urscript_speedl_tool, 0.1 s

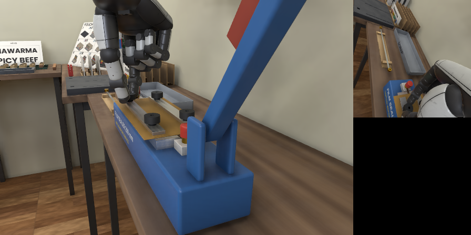R -88 102 486, 2 100 -1, 33 0 94, 6, tips 22 47 176, 22 85 179, 9 64 89, -14 61 80, -31 59 72. Base. Camera 205, 0 31 95, 100 0 0

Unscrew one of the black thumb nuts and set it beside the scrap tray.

speedl(in_tool([0.003, -0.002, 0.001, -0.02, 0.01, -1.03]), a=5)
rq_move(255)
set_thumb([0.000, 0.000, 0.000])
set_index([0.000, 0.000, 0.000])
set_middle([0.000, 0.000, 0.000])
set_ring([0.000, 0.000, 0.000])
set_little([0.000, 0.000, 0.000])
set_base([0.000, 0.000, 0.00])
